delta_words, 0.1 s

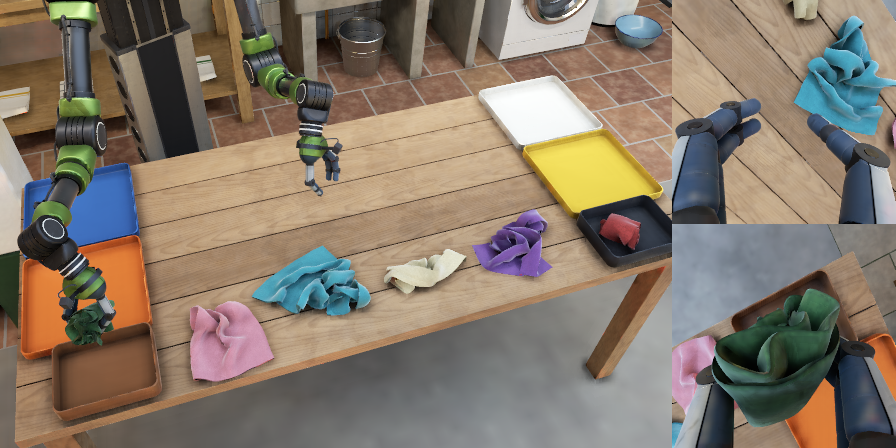R -548 1190 763, -2 93 -37, -100 1 7, 15, tips 0 -15 144, 12 17 146, -12 17 146. L -33 1167 1200, 27 95 -16, -50 0 -87, 47, tips 0 33 146, 12 -32 147, -12 -31 147. Base. Camera 1393, 0 74 67, 100 0 0

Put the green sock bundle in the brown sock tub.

R down 30 tipaway 0 close 15t500504498i500496498m500495499 L down 30 near 1 open 1t500500500i500500500m500500500 B500500500
